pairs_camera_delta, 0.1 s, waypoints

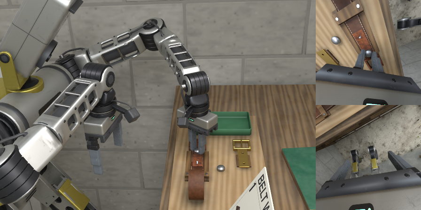R -120 121 1041, 6 87 48, -31 48 -82, 110. L 116 124 1249, 6 87 49, -72 -30 62, 20. Camera 764, -6 -87 -48

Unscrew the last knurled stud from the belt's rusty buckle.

R: position x=+1 y=+0 z=+0 | L: position x=+0 y=+0 z=+0 rotation rx=+0.0 ry=+0.2 rz=+0.2 grip=-20
